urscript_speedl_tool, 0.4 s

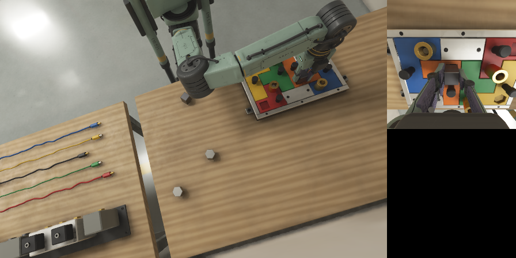R 269 707 396, 0 100 0, -96 0 -29, 28. Base. Camera 769, -16 94 29, 99 16 0

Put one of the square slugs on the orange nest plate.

speedl(in_tool([-0.002, -0.002, 0.010, 0.00, 0.00, 0.00]), a=5)
rq_move(255)
set_base([0.000, 0.000, 0.000])
